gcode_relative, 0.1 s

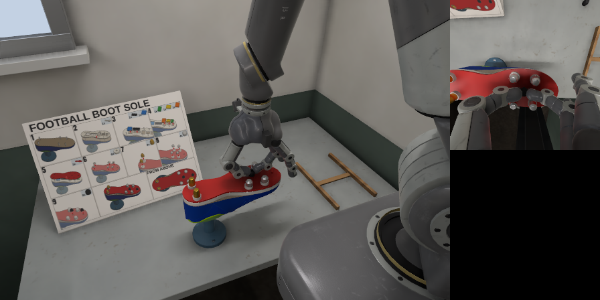R 429 76 176, 3 0 -100, -1 -100 0, 7, tips 0 -18 158, 30 99 175, 0 13 160, -30 95 176. Base. Camera -78 331 656, 76 -28 -59, -36 -93 -2

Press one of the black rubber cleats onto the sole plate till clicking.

G91 G1 X-0.4 Y0.0 Z-1.8 A0.0 B0.0 C0.0 S0.0
